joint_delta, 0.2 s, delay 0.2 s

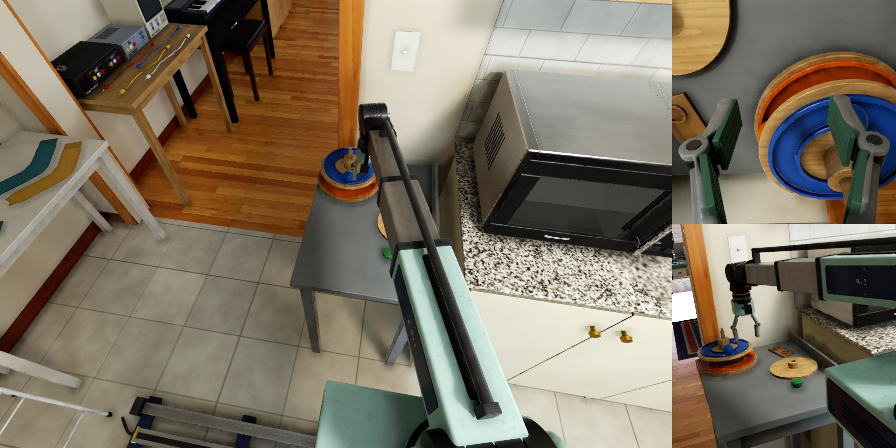R joints -16 87 153 160 0 -87 16, 794 210 140, 1 0 -100, 0 100 0, 65. Torso joints 693. Camera 28 182 895, 59 10 -80, 17 -99 0

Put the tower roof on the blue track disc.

R543486478478499513457500
